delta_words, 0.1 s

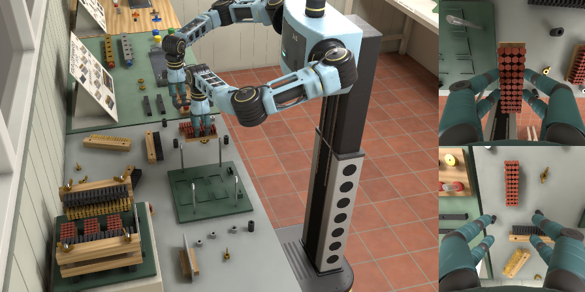R -174 945 1618, 0 100 0, 25 0 -97, 58, tips 19 -37 131, 19 37 131, -19 36 131, -19 -37 131. L -79 967 1430, -1 100 1, -25 -1 97, 28, tips 19 22 130, 19 -23 130, -19 -23 130, -19 22 130. Base. Camera 1115, -1 59 81, 100 1 0

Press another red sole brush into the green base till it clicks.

R right 38 down 54 away 12 tipaway 0 open 1t500499500i500500500m500500500r500500500 L right 3 up 51 near 50 ccw 28 tipright 1 close 15t500478492i500533484m500534484r500467484
